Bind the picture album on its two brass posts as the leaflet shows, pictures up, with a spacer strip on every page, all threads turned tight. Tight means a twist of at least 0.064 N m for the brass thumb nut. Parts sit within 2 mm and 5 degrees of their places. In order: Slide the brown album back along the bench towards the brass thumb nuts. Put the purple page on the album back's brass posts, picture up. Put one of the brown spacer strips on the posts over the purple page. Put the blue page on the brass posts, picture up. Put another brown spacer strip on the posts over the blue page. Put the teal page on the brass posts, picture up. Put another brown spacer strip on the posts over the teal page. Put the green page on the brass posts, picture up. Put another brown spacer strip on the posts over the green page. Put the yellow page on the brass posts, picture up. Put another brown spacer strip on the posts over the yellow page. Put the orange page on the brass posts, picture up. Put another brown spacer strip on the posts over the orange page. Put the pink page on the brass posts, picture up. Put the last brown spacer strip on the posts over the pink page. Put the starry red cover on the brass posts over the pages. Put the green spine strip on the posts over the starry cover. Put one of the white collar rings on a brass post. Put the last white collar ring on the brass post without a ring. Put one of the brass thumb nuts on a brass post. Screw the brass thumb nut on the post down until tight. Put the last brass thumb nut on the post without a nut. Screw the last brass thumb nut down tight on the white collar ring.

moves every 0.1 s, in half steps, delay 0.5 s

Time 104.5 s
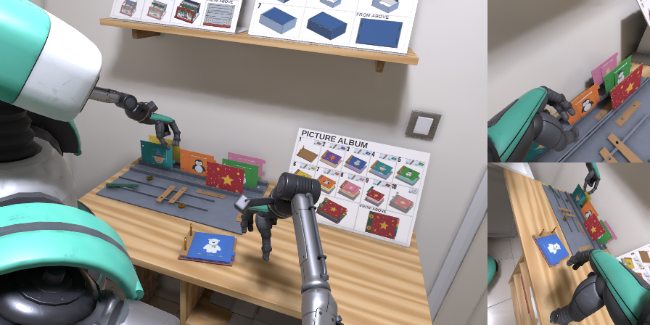C527 R516627405500600500460500592086t515496624i524597626m506597625r490541566l479539560e526598302 L443629528531595494446512416021t515471624i523434625m506435625r490460566l478462559e358559453

hold
hold
hold
hold
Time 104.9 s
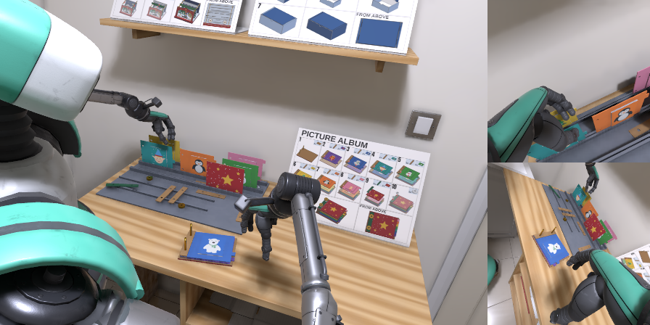C527 R516627405500600500460500592086t515496624i524597626m506597625r490541566l479539560e526598302 L437633547535593498468510406021t515471624i523434625m506435625r490460566l478462559e364567458

L500500500
L500504500
L501510498
L501522498
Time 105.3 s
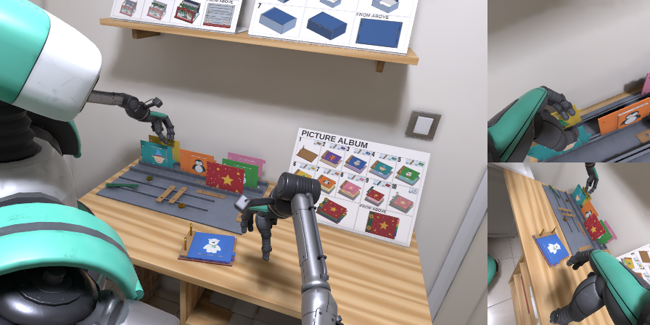C527 R516627404500600500460500592086t516496624i524597626m506597625r490541566l479539560e526598302 L437634548536593500471511405021t515471624i523434625m506435625r490460566l478462559e366568459

L499534497501498498500
L499536497499498497500
L499528497
L500516500t500496500i500505500m500504500
hold
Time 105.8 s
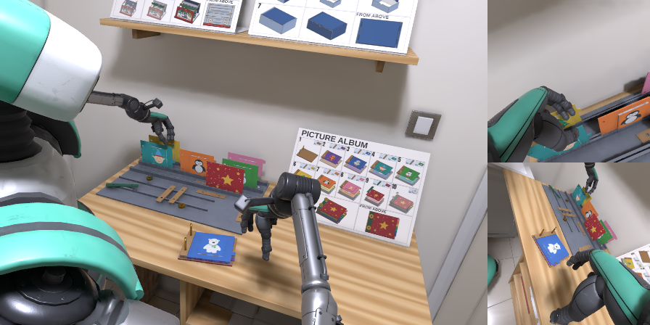C527 R516627405500600500460500592086t516496624i524597626m506597625r490541566l479539560e526598302 L437635548536593500471511405021t515471624i523434625m506435625r490460566l478462559e366569459

Lt500496500i500505500m500504500
Lt500496500i500505500m500504500
Li500505500m500504500
Lt500496500i500505500m500505500
